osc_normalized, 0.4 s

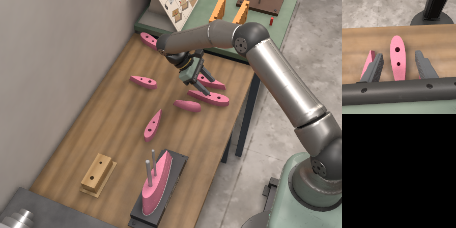R 472 -280 846, -71 -4 -71, -6 100 0, 56. Base. Camera 221 639 1985, 24 -53 -81, -92 -38 -2

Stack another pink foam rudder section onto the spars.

[-0.005, -0.026, -0.045, 0.004, 0.003, 0.017, 0.01, 0.000, 0.000, 0.000]
